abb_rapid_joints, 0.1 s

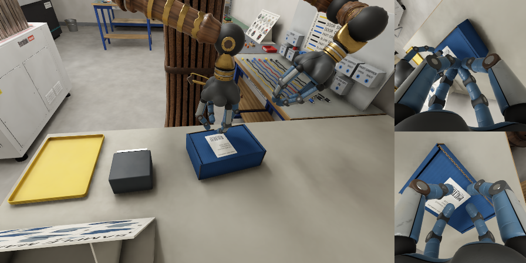R joints 18 83 -107 88 82 -72 -32, 676 25 133, 0 0 -100, -25 97 0, 44, tips 0 -32 179, 31 0 179, 0 31 179, -31 0 178. L joints 60 70 -89 95 99 -77 -42, 679 233 230, -6 -53 -85, -28 82 -49, 9, tips 0 16 177, 13 3 176, 7 -13 177, -5 0 176. Torso joints 500. Base. Camera 1204 -123 549, -76 12 -64, 10 99 6
T_ROB_R: MoveAbsJ [17.7,82.6,-107.4,88.0,82.4,-72.5,-31.7], vmax, fine, tool0;
T_ROB_R: g_MoveTo 43.6;
T_ROB_R: Set_thumb [0.0,-32.0,179.0];
T_ROB_R: Set_index [31.2,-0.1,178.7];
T_ROB_R: Set_middle [0.0,31.2,178.9];
T_ROB_R: Set_ring [-31.1,0.2,178.5];
T_ROB_L: MoveAbsJ [59.9,70.2,-89.0,95.4,98.7,-77.5,-42.0], vmax, fine, tool0;
T_ROB_L: g_MoveTo 9.5;
T_ROB_L: Set_thumb [0.0,16.4,177.2];
T_ROB_L: Set_index [12.9,3.2,176.4];
T_ROB_L: Set_middle [6.7,-12.7,177.1];
T_ROB_L: Set_ring [-5.4,0.0,176.3];
Set_torso [500.4];
Set_base [0.0,0.0,0.0];

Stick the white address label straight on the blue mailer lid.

T_ROB_R: MoveAbsJ [16.2,82.3,-107.3,84.4,83.3,-72.2,-43.8], vmax, fine, tool0;
T_ROB_R: g_MoveTo 51.8;
T_ROB_R: Set_thumb [0.0,-35.5,179.0];
T_ROB_R: Set_index [35.6,-0.1,178.8];
T_ROB_R: Set_middle [0.0,35.6,179.0];
T_ROB_R: Set_ring [-35.3,0.2,178.6];
T_ROB_L: MoveAbsJ [59.9,70.1,-89.1,95.4,98.7,-77.4,-42.1], vmax, fine, tool0;
T_ROB_L: g_MoveTo 9.0;
T_ROB_L: Set_thumb [0.0,16.5,177.4];
T_ROB_L: Set_index [13.8,1.3,177.1];
T_ROB_L: Set_middle [6.6,-12.1,177.0];
T_ROB_L: Set_ring [-6.2,0.4,176.7];
Set_torso [501.2];
